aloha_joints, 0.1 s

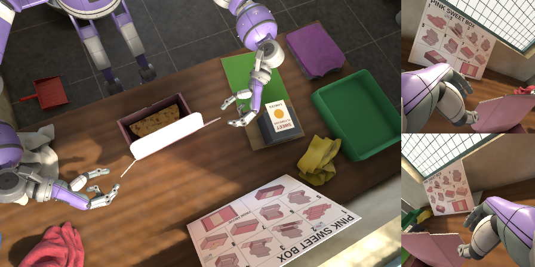R joints 106 42 -74 48 137 -56 6, 687 -200 178, -14 88 -46, 99 8 -14, 36, tips 15 21 124, 23 73 125, 7 72 125, -10 40 66. L joints 96 47 -56 62 119 -54 19, 668 205 181, -9 -88 -46, -99 3 14, 37, tips 15 -21 124, 24 -73 125, 6 -73 126, -10 -40 67. Torso joints 374. Base. Camera 823 -44 843, -20 20 -96, 47 88 8
[1.677, 0.825, -0.980, 1.090, 2.077, -0.946, 0.340, 0.38, 0.015, -0.021, 0.124, 0.024, -0.073, 0.125, 0.006, -0.073, 0.126, -0.010, -0.040, 0.067, 1.859, 0.740, -1.287, 0.844, 2.385, -0.978, 0.111, 0.38, 0.015, 0.021, 0.124, 0.023, 0.073, 0.125, 0.007, 0.072, 0.125, -0.010, 0.040, 0.066, 0.374, 0.000, 0.000, 0.000]

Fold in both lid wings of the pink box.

[1.676, 0.825, -0.979, 1.089, 2.077, -0.945, 0.339, 0.38, 0.015, -0.021, 0.124, 0.023, -0.072, 0.125, 0.006, -0.073, 0.126, -0.010, -0.040, 0.066, 1.857, 0.742, -1.289, 0.850, 2.382, -0.968, 0.119, 0.38, 0.016, 0.021, 0.124, 0.023, 0.073, 0.125, 0.007, 0.072, 0.125, -0.010, 0.040, 0.066, 0.374, 0.000, 0.000, 0.000]
